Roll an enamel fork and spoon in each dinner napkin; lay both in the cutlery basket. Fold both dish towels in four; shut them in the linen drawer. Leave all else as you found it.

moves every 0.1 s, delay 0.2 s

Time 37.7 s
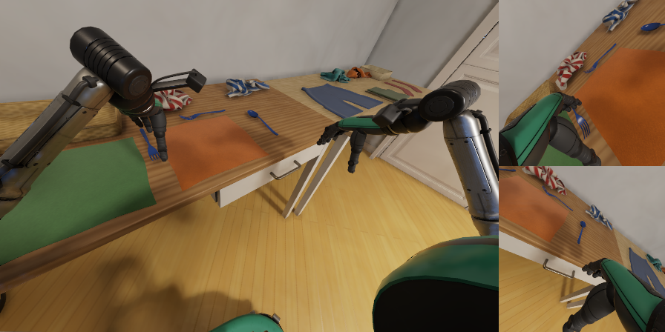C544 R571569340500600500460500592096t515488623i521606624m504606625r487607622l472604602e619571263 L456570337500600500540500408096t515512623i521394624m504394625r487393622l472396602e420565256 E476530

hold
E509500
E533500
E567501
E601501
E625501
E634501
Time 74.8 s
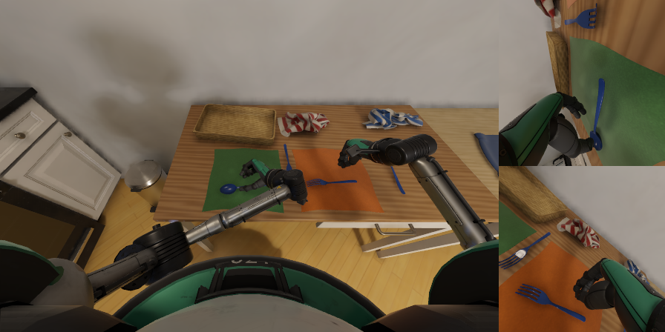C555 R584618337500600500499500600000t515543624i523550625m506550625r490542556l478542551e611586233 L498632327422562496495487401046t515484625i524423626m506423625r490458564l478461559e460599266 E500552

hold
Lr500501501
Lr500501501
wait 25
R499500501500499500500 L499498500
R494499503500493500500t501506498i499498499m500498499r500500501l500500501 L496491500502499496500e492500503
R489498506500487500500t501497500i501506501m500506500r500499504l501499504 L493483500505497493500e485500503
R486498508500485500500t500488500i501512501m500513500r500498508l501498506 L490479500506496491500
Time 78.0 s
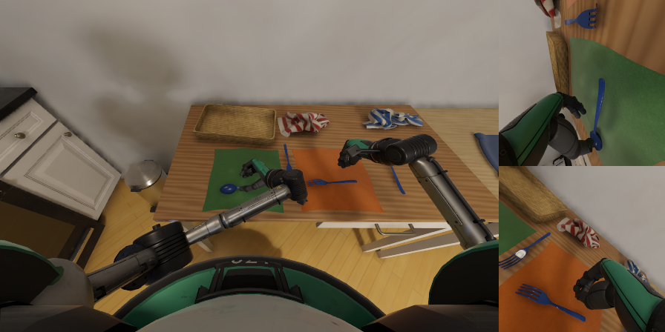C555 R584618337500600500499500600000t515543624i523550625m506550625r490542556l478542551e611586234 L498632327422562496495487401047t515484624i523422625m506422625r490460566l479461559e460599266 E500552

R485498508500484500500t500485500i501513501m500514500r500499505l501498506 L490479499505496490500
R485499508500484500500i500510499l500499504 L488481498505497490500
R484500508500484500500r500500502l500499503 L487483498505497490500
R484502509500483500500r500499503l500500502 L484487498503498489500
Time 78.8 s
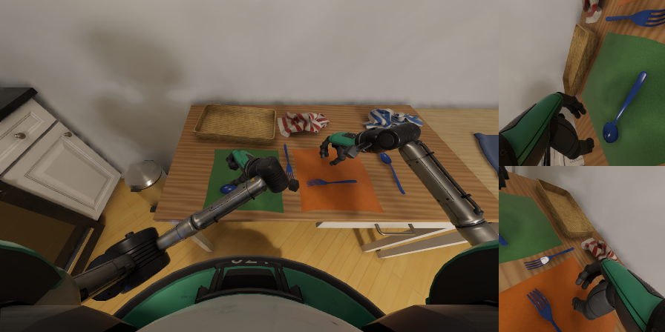C555 R572618343501600500455501589022t515528624i524565625m506565625r490540565l479539560e613583245 L489619326442582500500500400047t515484624i523422625m506422625r490460566l479461559e445601262 E500552

R482506508501481500500 L477495495500500487500
R482506508501482501500 L476496495500500487500
R483506508500482501500 L477496496500500487500
R483505509500481500500 L478496496500500487500
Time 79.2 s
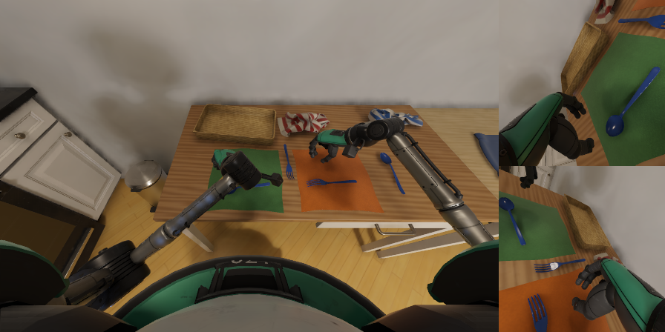C555 R565621347501600500433501574023t515528624i524565625m506565625r490540566l479539560e610584253 L481617324459591500501500400047t515484624i523422625m506422625r490460566l479461559e435603255 E500552

R483504509500481500500 L477496496500500487500
R482505509500481500500 L476496495500500486500e474495477
R482505509500481500500 L476496495500500486500
R482505509500481500500 L477496496499500487500
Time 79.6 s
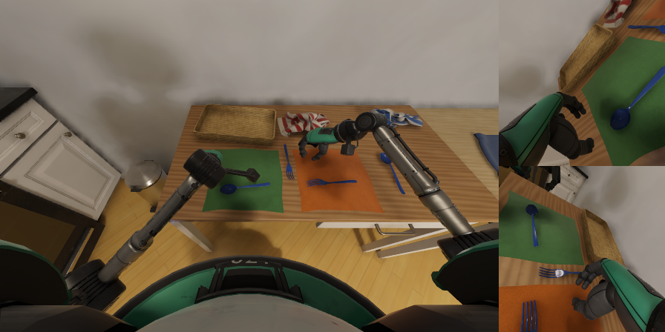C555 R558623351500600500415500553023t515528624i524565625m506565625r490540566l479539560e605584262 L472616323477597500500500400047t515484624i523422625m506422625r490460566l479461559e426602245 E500552

R482505508500481500500 L477496496499499487500
R483506508500482500500 L477497496500499487500
R484505508500482500500 L476497495500500487500
R484505508500481500500 L477496495500500486500
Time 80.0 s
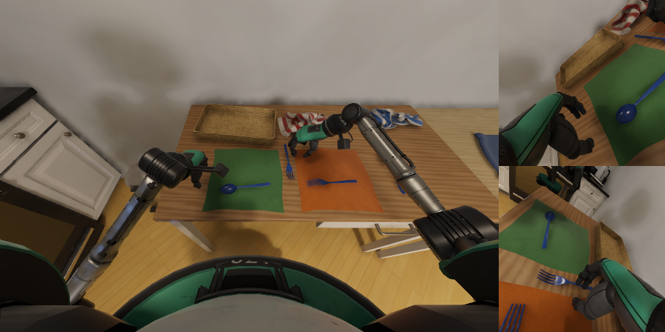C555 R550625354500600500404500528023t515528624i524565625m506565625r490540566l479539560e599584271 L464614321496600500501500400047t515484624i523422625m506422625r490460566l479461559e417600235 E500552

R484505507500482500500 L478496496500500487500
R490503505500489500500 L486498498500500492500
R496501502
hold
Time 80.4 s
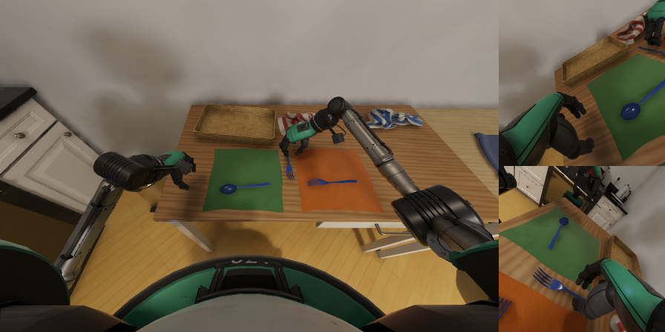C555 R544628357500600499400500502023t515528624i524565625m506565625r490540566l479539560e591582281 L455613319515599500501500400047t515484624i523422625m506422625r490460566l479461559e411596224 E500552

L501500500
R501500500
R500505500
R500511501
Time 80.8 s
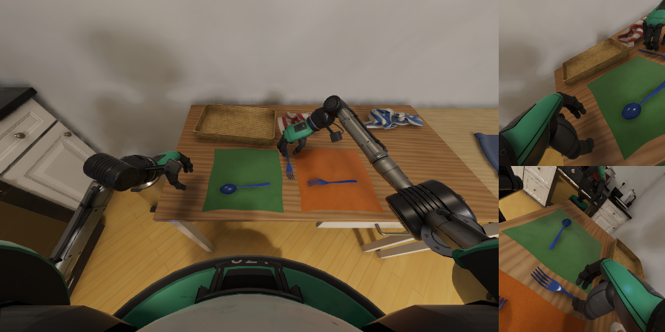C555 R543628358500600499400500499023t515528624i524565625m506565625r490540566l479539560e589581282 L454613319518598500501500400047t515484624i523422625m506422625r490460566l479461559e411595222 E500552

R500514501501500500500
R501514501
R501514500
R501513500
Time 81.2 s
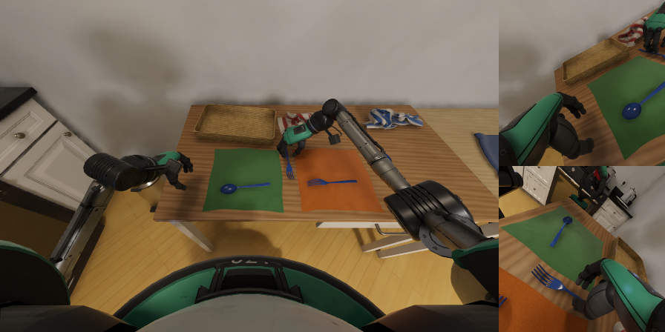C555 R543632358500600500400500499023t515528624i524565625m506565625r490540566l479539560e588582282 L454613319518598500501500400047t515484624i523422625m506422625r490460566l479461559e411595222 E500552

R500508500
hold
R500500500
hold
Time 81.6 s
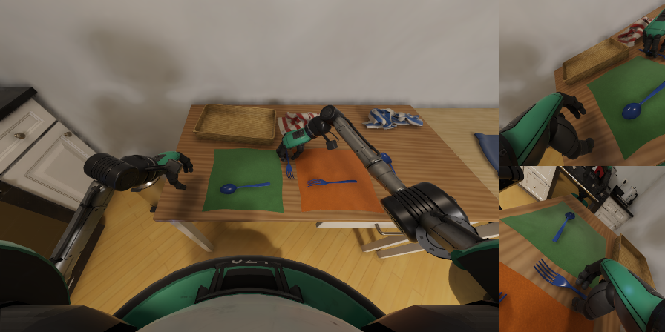C555 R543637358500600500400500499023t515528624i524565625m506565625r490540566l479539560e587583282 L454613319518598500501500400047t515484624i523422625m506422625r490460566l479461559e411595222 E500552

Rt500502500i500498500m500498500
Rt500505500i500496500m500496500
Rm500496500
Rt500504500i500496500m500495500
Rt500503500i500496500m500495500
Rt500503500i500496500m500495500
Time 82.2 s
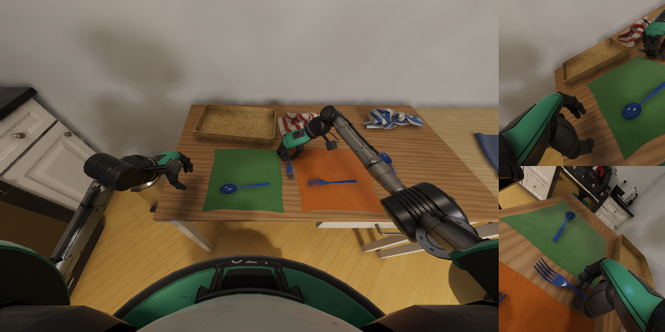C555 R543637358500600500400500499016t515532624i524562625m506562625r490540566l479539560e587583282 L454613319518598500501500400047t515484624i523422625m506422625r490460566l479461559e411595222 E500552

Rt500503500i500496500m500495500
Rt500503500i500496500m500495500
Rt500503500i500496500m500495500
Rt500504500i500495500m501500500
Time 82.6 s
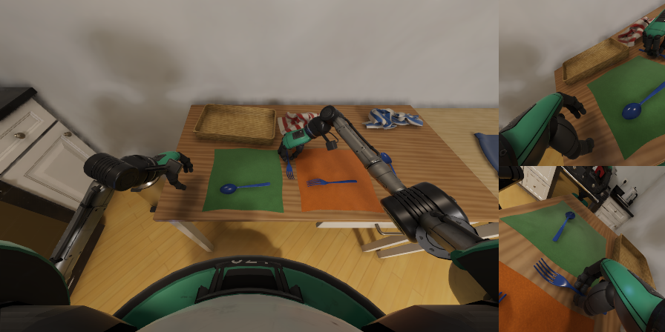C555 R543637358500600500400500499007t515535624i524557625m506556625r490540566l479539560e587583282 L454613319518598500501500400047t515484624i523422625m506422625r490460566l479461559e411595222 E500552

Rt500499500i499495500m500501500
Rt500503499i499499499m500497499
Rt500507497i498498498m499495498r500500498l500500497
Rt501509497r500500497l501500497
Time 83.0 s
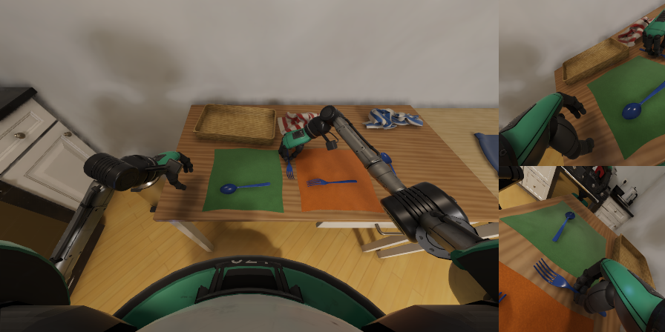C555 R543637358500600500400500499003t515536625i525554626m507554626r490540566l479539560e587583282 L454613319518598500501500400047t515484624i523422625m506422625r490460566l479461559e411595223 E500552

Ri500498499
R500500500t501506499i500498500m500497499r500500497l501501498
R500496500r500500497l500500498
R500491499l500500498
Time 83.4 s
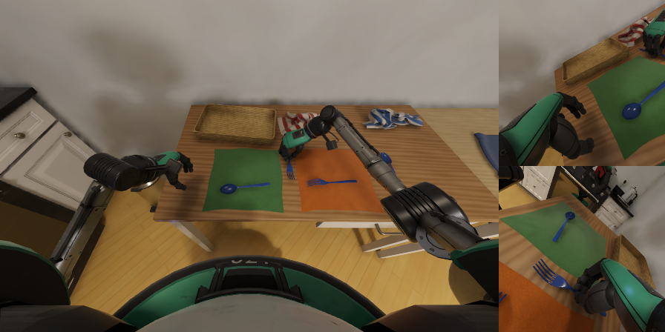C555 R543637358500600501400500499000t515540623i523553625m506552624r490540563l479539557e587583282 L454613319518598500501500400047t515484624i523422625m506422625r490460566l479461559e411595223 E500552

R499489499i500498499m500497499r500500497l500500498
R496489497500501501500t500503499r500501498l500501498
R492491494500507501500i500498499l500501498
R488492490500513500500r499501499
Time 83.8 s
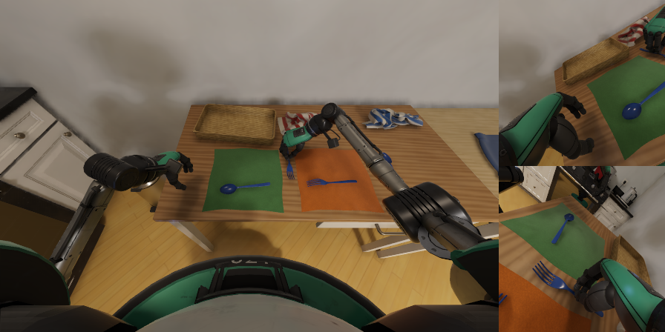C555 R543634358500600500400500499000t516542623i523552625m506550625r490540560l479540555e588582282 L454613319518598500501500400047t515484624i523422625m506422625r490460566l479461559e411595222 E500552

R485494488500516500500r499501499l500501499
R482494488500517500500
R481495488500517500500r500501499
R481495488500517500500r500501499
